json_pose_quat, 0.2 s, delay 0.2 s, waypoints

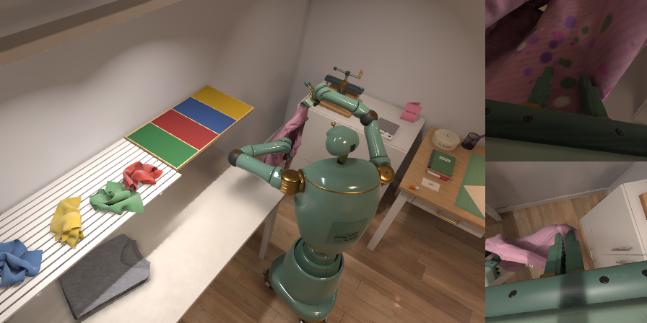R 621 32 1172, 62 12 -78, 58 -73 35, 3. L 547 176 895, 67 -6 -74, -24 93 -29, 36. Base. Camera -927 742 2302, 69 -17 -70, -16 -98 8
{"right": {"position": [0.621, 0.032, 1.172], "rotation": [0.067, 0.872, 0.359, 0.327], "gripper": 0.003}, "left": {"position": [0.547, 0.176, 0.895], "rotation": [0.348, -0.166, 0.917, -0.098], "gripper": 0.036}, "base": [0.000, 0.000, 0.000]}

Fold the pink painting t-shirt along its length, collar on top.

{"right": {"position": [0.615, 0.009, 1.165], "rotation": [0.082, 0.855, 0.413, 0.303], "gripper": 0.004}, "left": {"position": [0.523, 0.218, 0.898], "rotation": [0.279, -0.246, 0.916, -0.152], "gripper": 0.040}}
